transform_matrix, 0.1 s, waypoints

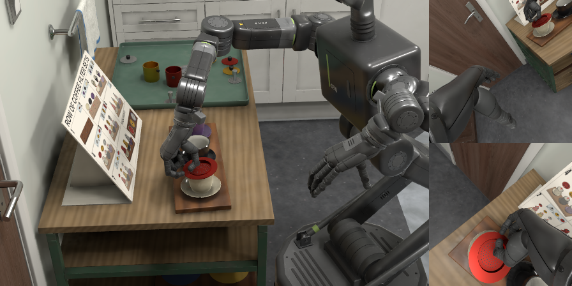R 588 48 84, -31 19 -93, 95 1 -32, 3, tips 18 33 107, 18 58 108, 7 44 65, -10 42 58, -22 41 52. L 354 419 243, 0 0 -100, -94 34 0, 96, tips 15 12 123, 21 -106 124, 4 -106 125, -13 -107 122, -28 -104 102. Base. Camera 980 1368 1099, -28 -78 -56, -94 35 -2
right matrix: 0.050 0.948 -0.315 0.588 0.982 0.011 0.188 0.048 0.181 -0.318 -0.931 0.084; gripper: 0.003; thumb: 0.018 0.033 0.107; index: 0.018 0.058 0.108; middle: 0.007 0.044 0.065; ring: -0.010 0.042 0.058; little: -0.022 0.041 0.052
left matrix: -0.341 -0.940 -0.002 0.354 -0.940 0.341 0.000 0.419 0.001 0.002 -1.000 0.243; gripper: 0.096; thumb: 0.015 0.012 0.123; index: 0.021 -0.106 0.124; middle: 0.004 -0.106 0.125; ring: -0.013 -0.107 0.122; little: -0.028 -0.104 0.102
base: 0.000 0.000 0.000

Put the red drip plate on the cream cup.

right matrix: 0.050 0.948 -0.315 0.588 0.982 0.010 0.188 0.046 0.181 -0.319 -0.930 0.082; gripper: 0.000; thumb: 0.018 0.034 0.107; index: 0.018 0.057 0.108; middle: 0.006 0.044 0.065; little: -0.021 0.041 0.053
left matrix: -0.339 -0.941 0.004 0.354 -0.941 0.339 -0.002 0.419 0.001 -0.004 -1.000 0.243
base: 0.000 0.000 0.001
